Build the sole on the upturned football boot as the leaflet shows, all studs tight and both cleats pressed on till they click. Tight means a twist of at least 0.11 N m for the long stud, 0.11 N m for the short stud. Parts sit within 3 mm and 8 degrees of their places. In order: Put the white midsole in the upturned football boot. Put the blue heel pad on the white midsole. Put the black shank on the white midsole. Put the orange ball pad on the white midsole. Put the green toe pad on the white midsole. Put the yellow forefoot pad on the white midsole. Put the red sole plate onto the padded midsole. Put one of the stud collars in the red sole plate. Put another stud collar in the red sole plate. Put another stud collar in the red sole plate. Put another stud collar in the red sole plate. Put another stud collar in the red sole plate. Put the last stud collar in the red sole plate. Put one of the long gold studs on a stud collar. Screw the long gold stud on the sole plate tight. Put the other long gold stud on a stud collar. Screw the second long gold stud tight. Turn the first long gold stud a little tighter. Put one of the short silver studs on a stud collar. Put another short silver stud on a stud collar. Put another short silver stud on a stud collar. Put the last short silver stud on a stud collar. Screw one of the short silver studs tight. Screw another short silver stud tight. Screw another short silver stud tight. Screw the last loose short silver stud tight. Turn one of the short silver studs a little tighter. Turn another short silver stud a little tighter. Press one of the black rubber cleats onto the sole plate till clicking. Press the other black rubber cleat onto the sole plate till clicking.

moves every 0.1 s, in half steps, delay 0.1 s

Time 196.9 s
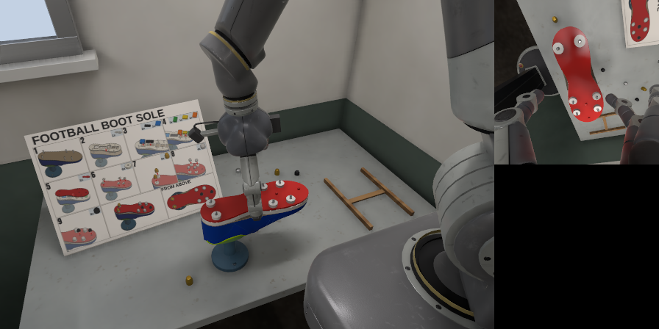C537 R504611380512599500497500600116t500427677i530624657m500565678r470624657e536472324

R422514485500476506500t500508499m500488500
R424524482500476506500t500508499m500488500
R430532479500478506500t500509500m500488500
R436540477498478504500t500509500m500488500
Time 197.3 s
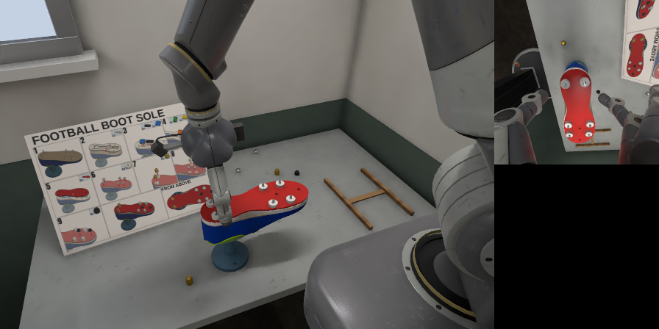C537 R486614377508600501478500598093t500435676i530624657m500551678r470624657e528475324

R442546474498476504500t500510500m500488500
R450552472500476506500t500510500m500488500
R458558468500476506500t500510500m500488500
R468562467498476504500t500512500m500488500
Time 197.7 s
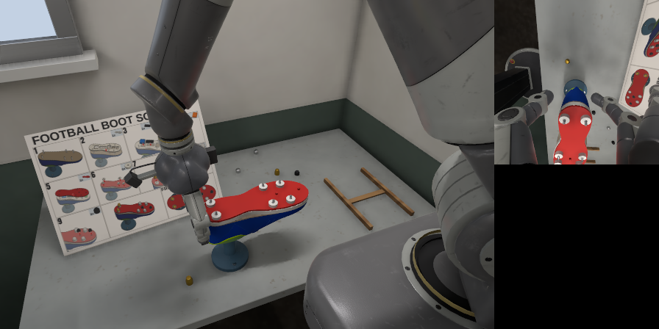C537 R472626370505600502459500591066t500447676i530624657m500536678r470624657e518481326

R476568468497478506500t500512500m500489500
R483568469497478506500t500512500m500494500
R487560474498480504500t500512500m500496500
R491552478498484504500t500512500
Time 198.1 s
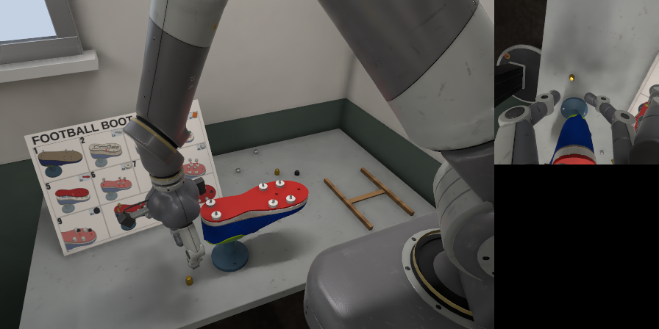C537 R466641363503600501444501583042t500459676i530624657m500524678r470624657e509488330

R495544480498486504500t500512500m500499500
R498532486500488503500t500502500m500496499
R499522490500492503500t500508498i500496504m500485495r500496504
R499514493t500502500i500501500m500499500r500501500
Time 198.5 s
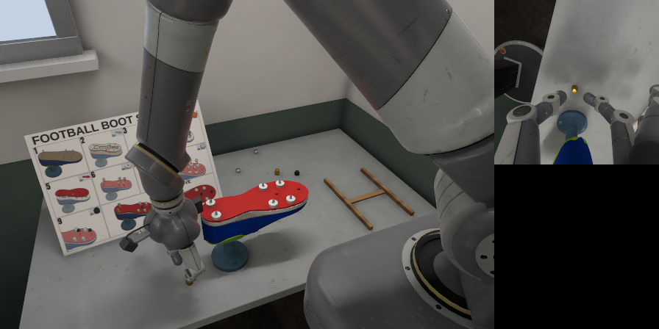C537 R465649359501600500436501577030t500470676i530624657m500523678r470624657e504493333

Rt500508498i500497502m500493498r500497503
Rt500503500i500502498m500509502r500501499
Rt500502501i500503497
Rt500500501i500505496
